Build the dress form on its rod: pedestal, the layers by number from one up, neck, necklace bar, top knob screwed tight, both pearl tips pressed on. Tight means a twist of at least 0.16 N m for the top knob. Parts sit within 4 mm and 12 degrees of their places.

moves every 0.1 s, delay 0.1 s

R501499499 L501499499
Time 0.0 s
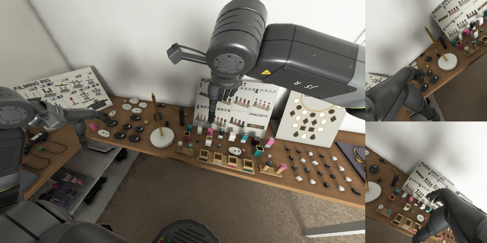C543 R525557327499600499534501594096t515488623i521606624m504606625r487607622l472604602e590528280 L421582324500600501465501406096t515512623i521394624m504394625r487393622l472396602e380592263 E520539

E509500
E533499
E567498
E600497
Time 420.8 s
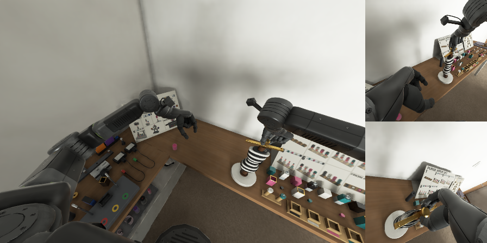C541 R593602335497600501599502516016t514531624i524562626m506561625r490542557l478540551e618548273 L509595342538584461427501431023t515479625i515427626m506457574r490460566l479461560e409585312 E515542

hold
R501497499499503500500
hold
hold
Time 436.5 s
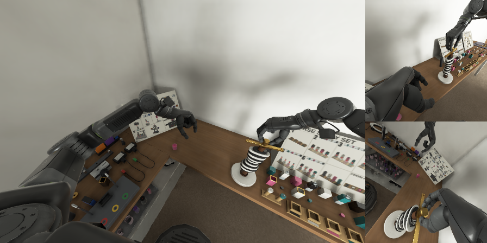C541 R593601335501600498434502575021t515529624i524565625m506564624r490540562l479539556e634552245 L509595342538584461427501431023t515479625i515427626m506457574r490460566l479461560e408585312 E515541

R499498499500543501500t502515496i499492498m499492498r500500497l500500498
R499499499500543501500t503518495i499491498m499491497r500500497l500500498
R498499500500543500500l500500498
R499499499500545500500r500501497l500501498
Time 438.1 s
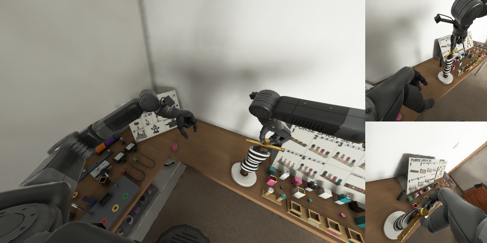C541 R593601335499600502600501496020t514529624i524564625m506563625r490543556l478542551e616541275 L510595342538584461427502431023t515479625i515427626m506457574r490460566l479461560e409585312 E515542

Rt505517495m500493497
Rt502508498i499496499m500497499
Rt499500500i500501500m500501500e498494501
R500499500499499501500t500499500i500501500
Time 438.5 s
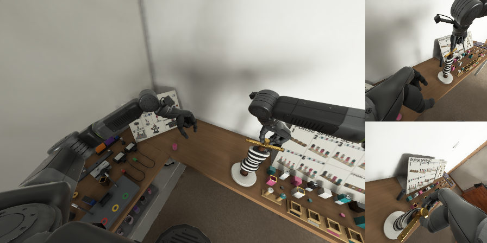C541 R593601335499600502600501496022t513528624i524565625m506563625r490543556l478542551e615540275 L509595342538584461427502431023t515479625i515427626m506457574r490460566l479461560e409585313 E515542

R500498500499497501500t500499500i500502500m500502500e499491499
R500498499500483500500t501498500i500502500m500502500e506491491
R500498499500464500500t501497500i500504500m500504500
R500499498500451500500t501496500i500504500m500506500r500498504l500498504
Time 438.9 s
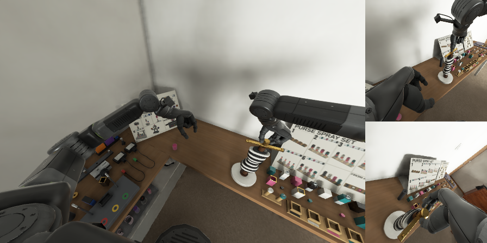C541 R593601335499600501598501519027t514525624i524567625m506567625r490543556l478542551e618537270 L509595342538584461427501431023t515479625i515427626m506457574r490460566l479461560e409585312 E515542

R500499497500447500500t501498500l500499503
R500499497500446500500m500502500r500498507l501498506
R500499499500445500500i500501500r500499504
R500499500500445501500r500500504l501499504e522508458
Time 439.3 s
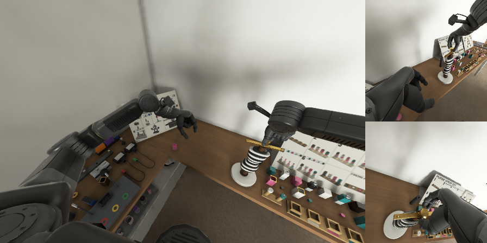C541 R592601335499600499560501580033t514523624i524570625m506571625r490541563l479539557e629539255 L509595342538584461427502431023t515479625i515427626m506457574r490460566l479461560e408585312 E515542

R500500499500445501500r500500502
R500499499501449501500r500500502
R501499499501454501500r500500502l500500501
R500498499501457501500
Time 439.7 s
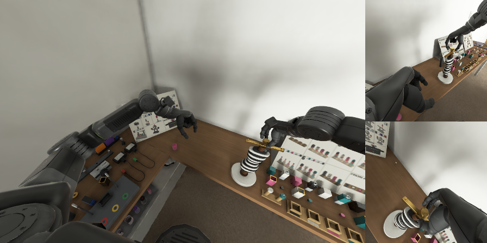C541 R592601335499600498494502600033t514523624i524571625m506571625r490541565l479539559e634542243 L509595342538584461427501431023t515479625i515427626m506457574r490460566l479461560e408585313 E515542

R500499500500459501500
R500499500500460501500
R499498500501467500500r500499500
R499498499501481500500
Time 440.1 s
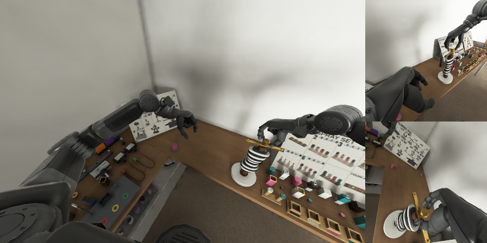C541 R593601335500600498449502586033t514523624i524571625m506571625r490541566l479539560e634546244 L509595342538584461427501431023t515479625i515427626m506457574r490460566l479461560e408585312 E515542

hold
R499499498500499500500
R499499499
hold
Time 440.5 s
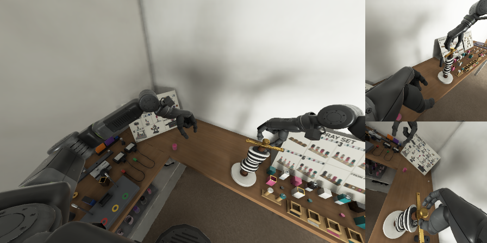C541 R593601335500600498440501580033t514523624i524571625m506571625r490540566l479539560e634546244 L509595342538584461427501431023t515479625i515427626m506457574r490460566l479461560e408585312 E515542

hold
R499499498t501501500i500498500m501498500
Rt501504500i500495500m501495500
R499499498500501500500m500495500
